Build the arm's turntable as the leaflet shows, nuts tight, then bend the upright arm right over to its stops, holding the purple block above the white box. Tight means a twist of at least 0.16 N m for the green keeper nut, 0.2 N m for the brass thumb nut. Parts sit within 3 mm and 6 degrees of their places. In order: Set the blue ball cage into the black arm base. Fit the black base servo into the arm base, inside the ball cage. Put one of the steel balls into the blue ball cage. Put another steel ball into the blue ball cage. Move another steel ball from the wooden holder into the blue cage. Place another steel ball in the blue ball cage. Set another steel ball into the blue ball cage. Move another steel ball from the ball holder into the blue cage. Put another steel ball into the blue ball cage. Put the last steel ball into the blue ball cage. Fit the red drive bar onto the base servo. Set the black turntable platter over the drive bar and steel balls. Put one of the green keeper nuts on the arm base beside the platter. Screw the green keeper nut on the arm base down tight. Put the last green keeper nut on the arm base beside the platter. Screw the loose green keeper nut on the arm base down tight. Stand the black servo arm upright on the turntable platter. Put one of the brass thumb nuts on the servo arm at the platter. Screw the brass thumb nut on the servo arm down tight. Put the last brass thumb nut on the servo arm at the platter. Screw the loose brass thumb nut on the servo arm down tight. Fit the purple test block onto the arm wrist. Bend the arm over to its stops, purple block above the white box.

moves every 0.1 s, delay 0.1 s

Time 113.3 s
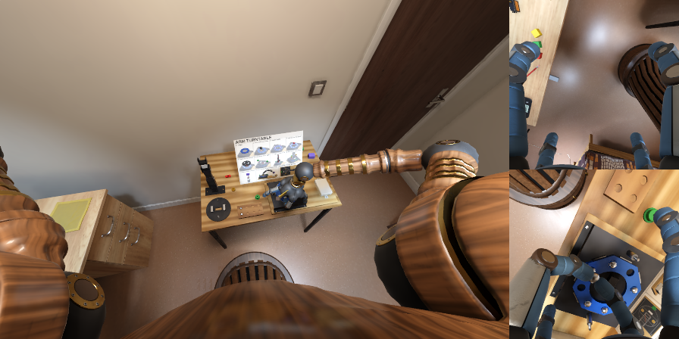C557 R549721347485599500505501600009t500486662i616500677m500515662r385500676e644593319 L335642200500600500519500598195t500610679i610500679m500390679r390500679e350567302

R522516505501496501500e508505488
R509520502e502523486
R502519499500500500500e498524490
R500514498
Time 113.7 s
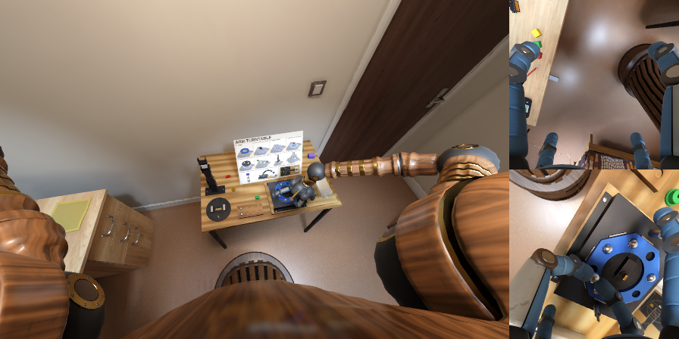C557 R557729349483598500500500600009t500486662i616500677m500515662r385500676e646599313 L335642201500600500519500598195t500610679i610500679m500390679r390500679e350567302

R500508499
hold
hold
hold
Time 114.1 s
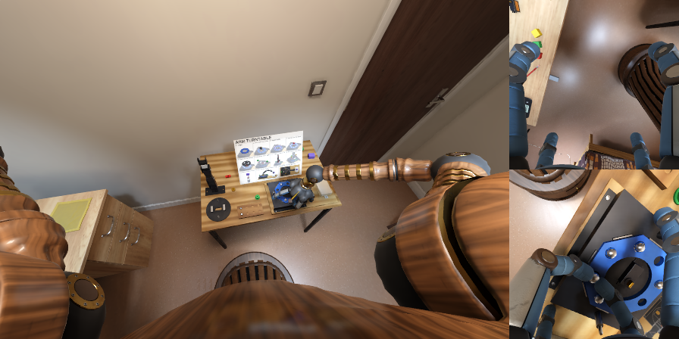C557 R557732349483598500500500600009t500486662i616500677m500515662r385500676e645601313 L335642201500600500519500598195t500610679i610500679m500390679r390500679e350567302

Rt500503498m500496497
Rt500501500m500499500
Rt500499500m500501500
Rt500498500m500501500
Rt500497499m500502499
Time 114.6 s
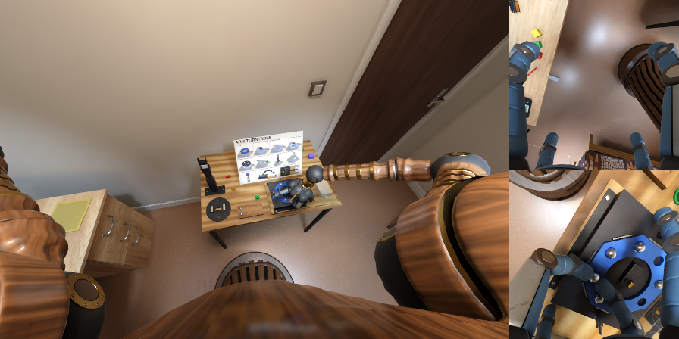C557 R557732350483599500500500600012t500484662i616500677m500516662r385500676e645601313 L335642201500600500519500598195t500610679i610500679m500390679r390500679e350567302

Rt500496500i504500498m500504500r496500498
Rt500496500i515500492m500505500r484500492
Rt500497501i517500490m500504501r480500489
Ri516500490r484500490
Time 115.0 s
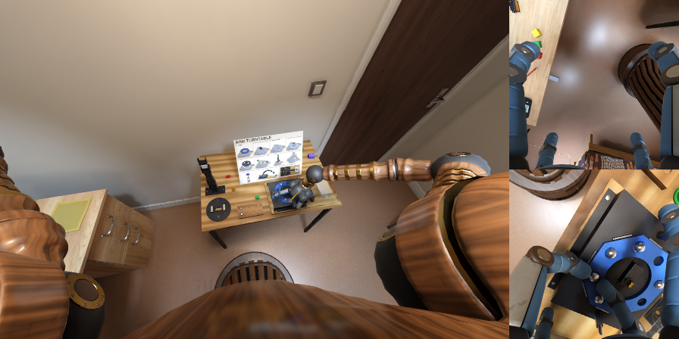C557 R557732350483599500500500600021t500480662i628500671m500520662r371500670e645601313 L335642201500600500519500598195t500610679i610500679m500390679r390500679e350567302

Ri515500490r485500489
R501496499t500499500i511500492r490500493
R501490499i508500493r493500495
R500482499r496500497
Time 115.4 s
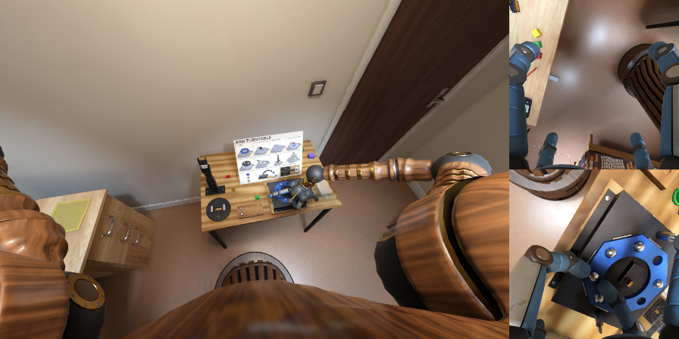C557 R557730349483599500500500600023t500478663i643500660m500521663r356500659e646600313 L335642200500600500519500598195t500610679i610500679m500390679r390500679e350567302

R498474499i503500497
R490472498500502500500
R479478496499505499500e493497511
R464487494498509498500e482511519
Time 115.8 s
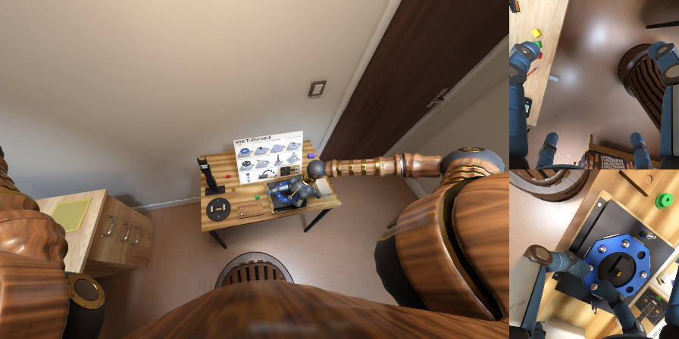C557 R552719349483599500504500600023t500478663i645500658m500521663r354500657e646596314 L335642201500600500519500598195t500610679i610500679m500390679r390500679e350567302

R451496493498512497500e470527523
R443504492498514496500e461538524
R440510491498515496500e453543523
R440513490499516496500e449545520
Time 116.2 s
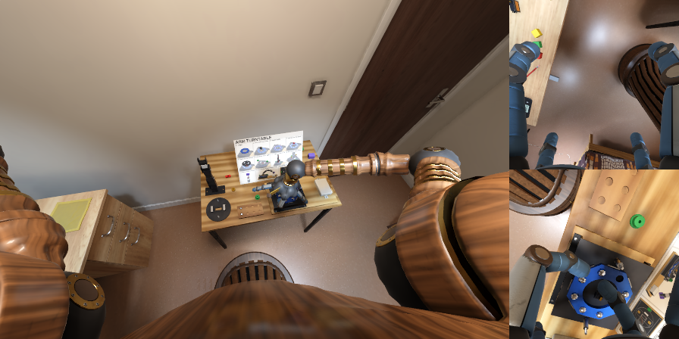C557 R532720346488599499521503598023t500478663i646500657m500521663r354500658e636605322 L335642201500600500519500598195t500610679i610500679m500390679r390500679e350567302

R440514490499515496500e445543517
R441516490500515496500e442541513
R441517490500515496500e440538510
R443516490500515497500e440535506
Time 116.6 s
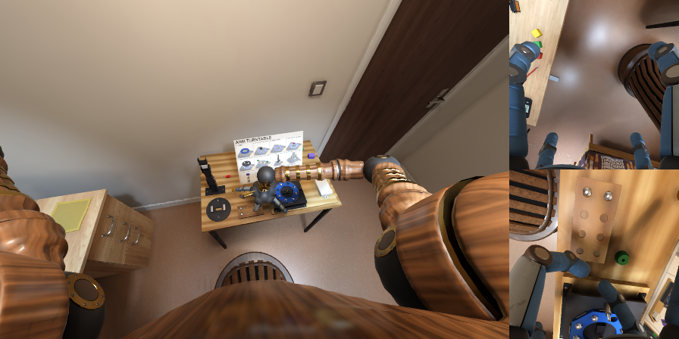C557 R503728342496600499547503588023t500478663i646500657m500521663r354500658e605628330 L336642200500600500519500598195t500610679i610500679m500390679r390500679e350567302

R446515491501514497500e442530503
R455513493501511498500e450523500
R467509495501508499500e463515499
R481505497501505500500
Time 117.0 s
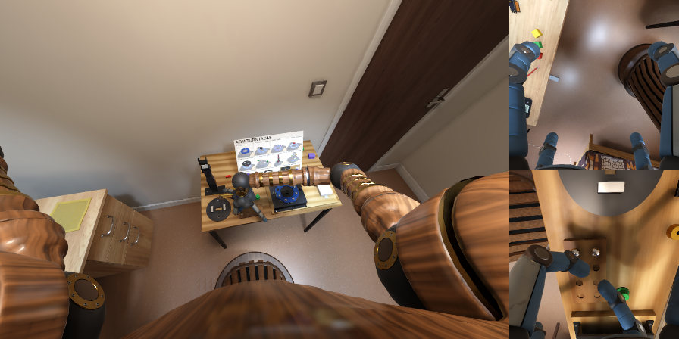C557 R483733339500600499562500579023t500478663i646500657m500521663r354500658e585639331 L336642200500600500519500598195t500610679i610500679m500390679r390500679e351567302

R493501498
hold
R502499500
hold
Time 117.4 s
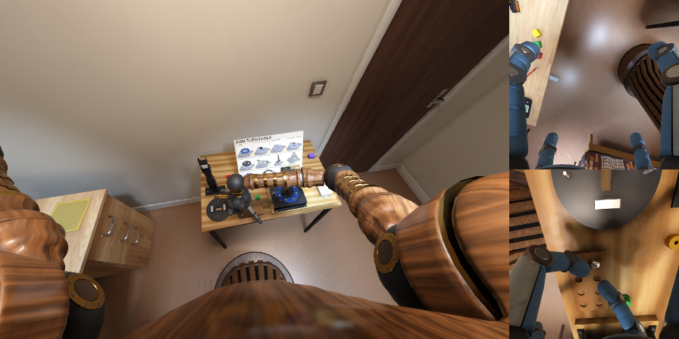C557 R481734339500600500563500578023t500478663i646500657m500521663r354500658e582639330 L336642200500600500519500598195t500610679i610500679m500390679r390500679e351567302

hold
R501511500
R501522500
R501524499e493507496
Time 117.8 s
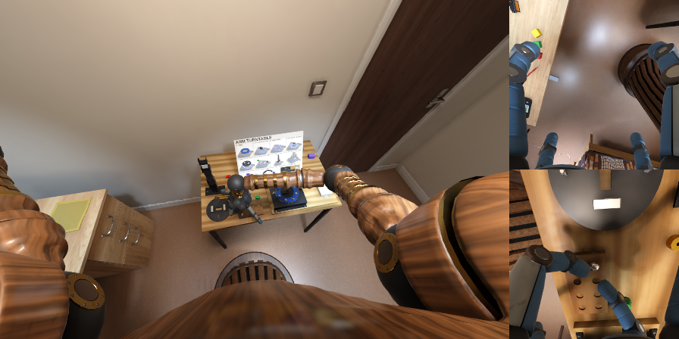C557 R481739339500600500563500578023t500478663i646500657m500521663r354500658e582641329 L336642200500600500519500598195t500610679i610500679m500390679r390500679e351567302

R501518499501500500500e494504498
R501510500
hold
hold
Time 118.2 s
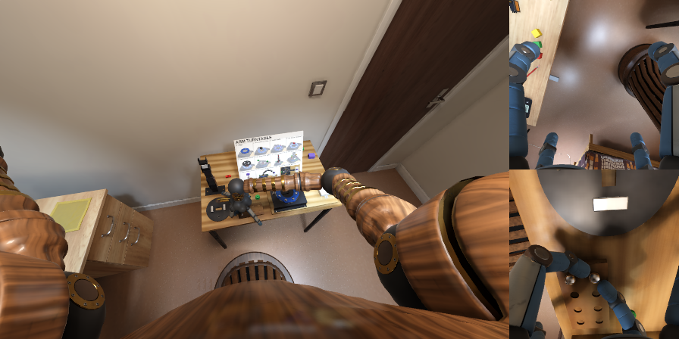C557 R481744339500600500563500578023t500479662i646500657m500521662r354500658e580642328 L336642200500600500519500598195t500610679i610500679m500390679r390500679e351567302

Rt500502501m500498501
Rt500504501m500496501
Rt500504501
Rt500504500m500495500
Rt500504500m500495500
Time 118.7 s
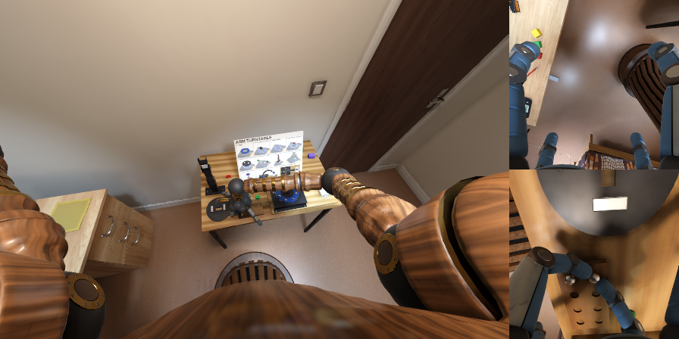C557 R481744339500600500563500578015t500483662i646500657m500517663r354500658e580642328 L336642201500600500519500598195t500610679i610500679m500390679r390500679e351567302

Rt500504500m500495500
Rt500501499i500500501m500498498
Rt500503497i496500503m500495495r503500503
Rt500505495i492500506m500491493r508500507
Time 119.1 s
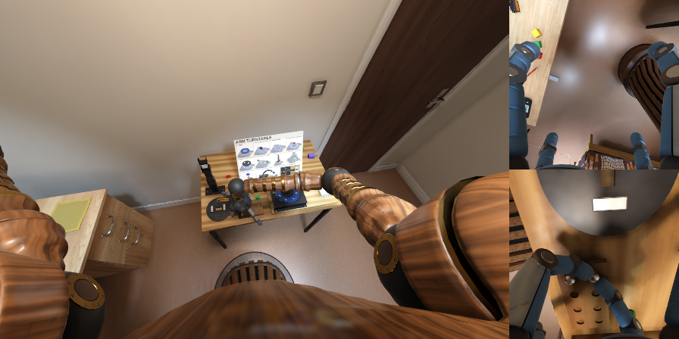C557 R481744339500600500563500578011t500485662i645500658m500515662r354500658e580642328 L336642201500600500519500598195t500610679i610500679m500390679r390500679e351567302

Ri492500506r509500508
Rt500505497i492500506r509500507
Ri492500506r509500506
Ri492500505r508500505
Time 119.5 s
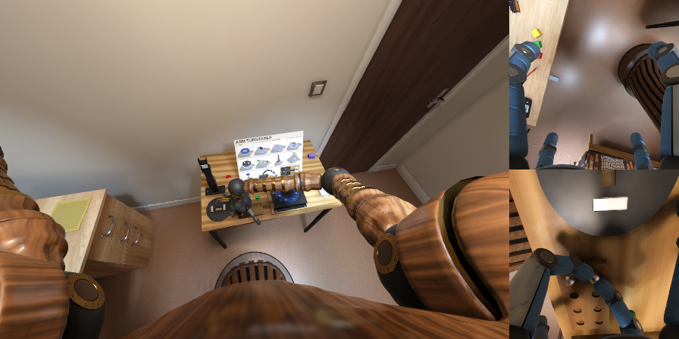C557 R481744339500600500563500578009t500485661i635500666m500514661r366500667e580642328 L336642200500600500519500598195t500610679i610500679m500390679r390500679e351567302

Ri492500505r508500505
Ri492500505r508500505
R501499499i493500504r508500505
R501493499i493500504r506500503
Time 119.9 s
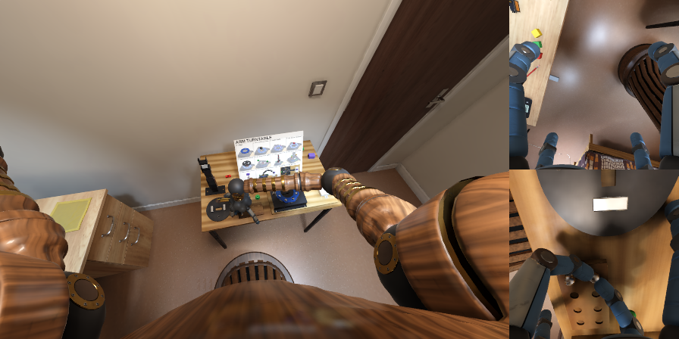C557 R481744339500600500563500578009t500485662i626500671m500514661r375500673e580642328 L336642200500600500519500598195t500610679i610500679m500390679r390500679e351567302

R502486500i493500504r504500502
R506480502500498501500
R513476506500495501500i494500503r503500501e515486509
R527474513499489501500e528477512
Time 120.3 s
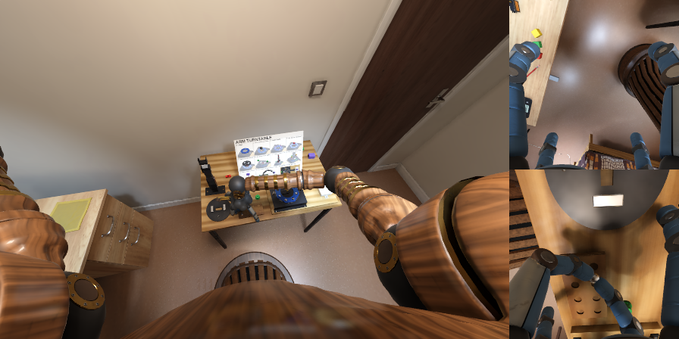C557 R484736340499600501560500580009t500485662i618500676m500514662r380500676e585639330 L336642200500600500519500598195t500610679i610500679m500390679r390500679e351567302

R540473519499484502500e540470512
R548475523499481503500r503500501e547465509
R551477524499480504500e548463506
R553478525499479504500e546462503
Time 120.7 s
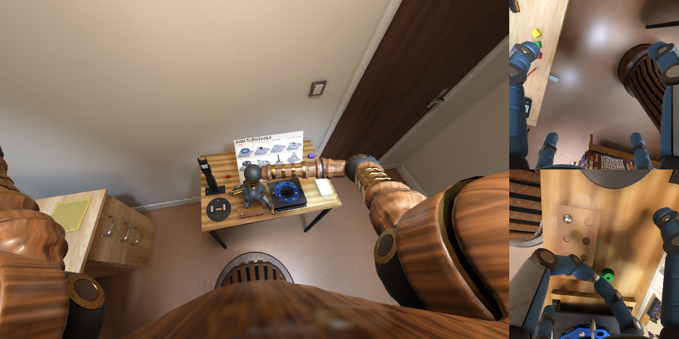C557 R502725350495600500536502593009t500485662i615500677m500514662r384500677e605624333 L336642200500600500519500598195t500610679i610500679m500390679r390500679e350567302

R553479525499479503500e544462499
R553481526499479503500e540462496
R554483526500479504500e538462494
R554486527500479504500
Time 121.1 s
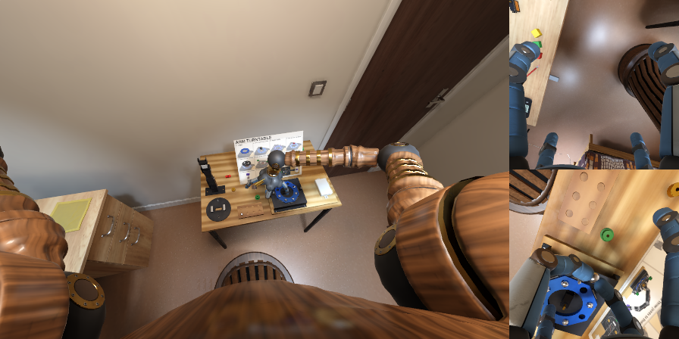C557 R525717361490599497504503600009t500485662i615500677m500514662r385500677e624608331 L336642200500600500519500598195t500610679i610500679m500390679r390500679e350567301

R554490526501479504500
R550497524501480504500
R545505521501482504500e516486491
R534515516501487503500
